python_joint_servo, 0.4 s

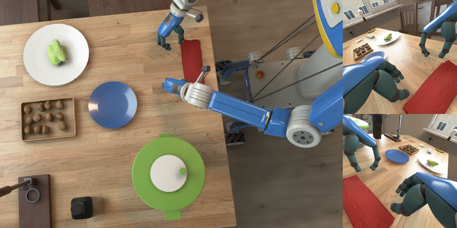R joints 17 20 -28 80 39 -53 15, 546 -78 807, -21 32 -92, 96 27 -13, 30, tips 15 25 124, 21 70 125, 4 70 125. L joints 19 21 -30 79 41 -52 16, 547 75 808, -22 -32 -92, -95 28 13, 31, tips 15 -24 124, 21 -70 126, 4 -70 125. Torso joints 749. Base. Camera 618 473 2160, -2 -21 -98, -99 11 0
right.servo_j([0.305, 0.343, -0.482, 1.390, 0.679, -0.926, 0.256])
right.gripper.move(0.030)
right.move_thumb(0.015, 0.025, 0.124)
right.move_index(0.021, 0.070, 0.125)
right.move_middle(0.004, 0.070, 0.125)
left.servo_j([0.330, 0.370, -0.527, 1.379, 0.712, -0.904, 0.276])
left.gripper.move(0.031)
left.move_thumb(0.015, -0.024, 0.124)
left.move_index(0.021, -0.070, 0.126)
left.move_middle(0.004, -0.070, 0.125)
torso.move(0.749)
base.move(0.000, 0.000, 0.000)

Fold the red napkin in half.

right.servo_j([0.075, 0.368, -0.482, 1.668, 0.435, -0.673, 0.258])
right.gripper.move(0.031)
right.move_thumb(0.015, 0.024, 0.124)
left.servo_j([0.101, 0.394, -0.518, 1.661, 0.437, -0.663, 0.302])
left.move_thumb(0.015, -0.023, 0.124)
